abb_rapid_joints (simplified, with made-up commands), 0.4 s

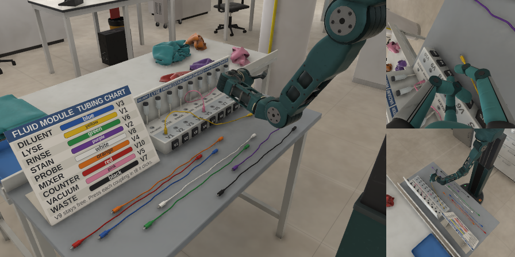R joints 10 20 77 -77 -70 -101, 527 -270 1006, 13 -63 -77, -15 75 -64, 27, tips 0 29 107, 16 9 153, -15 9 152. Torso joints 815. Base. Camera -168 782 1625, 59 -60 -54, -72 -69 0
MoveAbsJ [10.0,19.8,77.3,-76.6,-70.4,-101.2], v10, fine, tool0;
g_MoveTo 26.9;
Set_thumb [0.0,29.2,106.6];
Set_index [15.7,9.1,152.5];
Set_middle [-15.5,8.9,152.2];
Set_torso [814.6];
Set_base [0.0,0.0,0.0];

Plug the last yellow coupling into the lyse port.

MoveAbsJ [11.0,22.1,56.9,-84.0,-66.1,-82.0], v300, fine, tool0;
g_MoveTo 26.3;
Set_thumb [0.0,29.0,105.6];
Set_index [15.7,8.8,152.5];
Set_middle [-15.9,9.0,151.6];
